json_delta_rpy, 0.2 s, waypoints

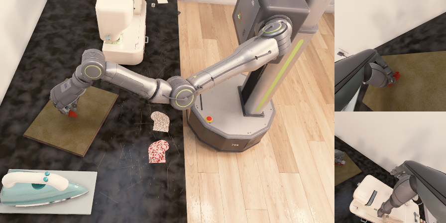R 696 140 438, 0 0 -100, 100 0 0, 114, tips 18 -13 147, 25 124 148, 5 125 149, -15 125 145, -33 123 122. L 862 504 53, 0 0 -100, -94 -33 0, 0, tips 17 -45 149, 21 -60 149, 8 -54 74, -12 -51 67, -26 -49 60. Camera 575 1075 874, -8 -57 -82, -100 0 9

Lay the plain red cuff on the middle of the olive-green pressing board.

{"right": {"position": {"x": 0.2, "y": -0.1, "z": -0.1}, "rotation": {"roll": 0.1, "pitch": -0.1, "yaw": 0.0}}, "left": {"position": {"x": 0.3, "y": -1.0, "z": -16.8}, "rotation": {"roll": 0.1, "pitch": -0.1, "yaw": 0.0}, "thumb": {"thumb_x": 2.1, "thumb_y": -25.6, "thumb_z": -9.8}, "index": {"index_x": 2.6, "index_y": 22.2, "index_z": -9.9}, "middle": {"middle_x": 0.0, "middle_y": 0.0, "middle_z": -0.1}, "ring": {"ring_x": -0.1, "ring_y": -0.3, "ring_z": -0.3}, "little": {"little_x": 0.4, "little_y": 0.0, "little_z": 0.0}}}
